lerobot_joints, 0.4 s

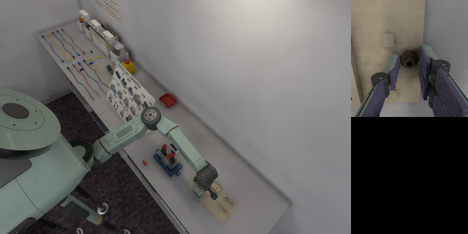R joints 7 103 95 94 77 84 -3, 543 -439 32, 0 0 -100, -99 11 0, 25. Torso joints 610. Base. Camera 215 -531 1094, 45 39 -81, 68 -73 3
{"j1.pos": 7.3, "j2.pos": 102.9, "j3.pos": 95.0, "j4.pos": 93.5, "j5.pos": 77.2, "j6.pos": 84.3, "j7.pos": -3.3, "grip.pos": 21, "t1.pos": 609.7, "forward.pos": 0.0, "left.pos": 0.0, "turn_left.pos": 0.0}

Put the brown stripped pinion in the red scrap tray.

{"j1.pos": 7.3, "j2.pos": 102.9, "j3.pos": 95.0, "j4.pos": 93.6, "j5.pos": 77.2, "j6.pos": 84.2, "j7.pos": -3.3, "grip.pos": 0, "t1.pos": 609.7, "forward.pos": 0.0, "left.pos": 0.2, "turn_left.pos": 0.0}
